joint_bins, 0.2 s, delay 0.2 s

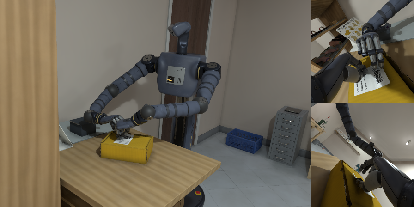R joints 50 29 -58 51 -32 77 68, 573 -84 114, 4 78 -62, -16 62 77, 26, tips 16 26 124, 24 67 125, 7 67 125, -10 40 66, -22 39 59. L joints 63 9 -63 52 94 -56 -40, 627 -65 104, -11 -25 -96, -37 91 -19, 0, tips 16 -45 123, 25 -49 125, 7 -48 124, -10 -43 56, -22 -42 51. Torso joints 724. Base. Camera 1723 669 661, -86 -43 -27, -46 88 7

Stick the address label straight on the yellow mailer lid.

122 137 128 147 129 105 144 69 128 128 128 128 128 128 128 128 128 128 128 128 128 128 128 134 141 114 151 98 128 171 0 128 128 128 128 128 128 128 128 128 128 128 128 128 128 128 128 128 128 128
